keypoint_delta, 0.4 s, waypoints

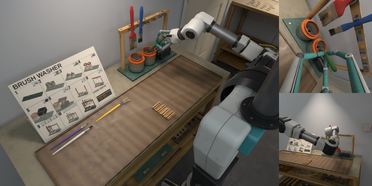R 124 671 1066, -48 64 60, 34 -50 80, 10, tips 0 -11 198, 10 6 199, -10 5 199. Base. Camera 851, 1 72 70, 100 -2 0

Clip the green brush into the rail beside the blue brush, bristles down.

R467366533545547451534565439t500507498i490495497m510496496 B500500500
